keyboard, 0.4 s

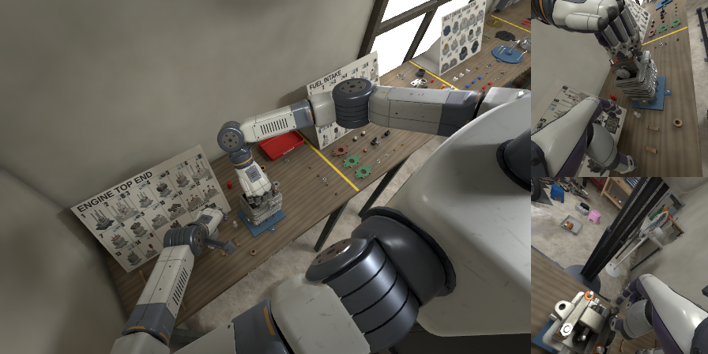R -18 721 391, 0 100 0, 60 0 -80, 12, tips 15 28 124, 15 67 125, 6 43 74, -10 40 66, -21 39 60. L -152 781 296, 0 100 0, -22 0 -98, 81, tips 15 2 124, 24 -95 125, 6 -95 125, -10 -40 66, -21 -39 59. Base. Camera 950, 0 84 54, 100 0 0

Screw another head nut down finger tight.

R> x4 thumb 0 5 0 index 1 -4 0
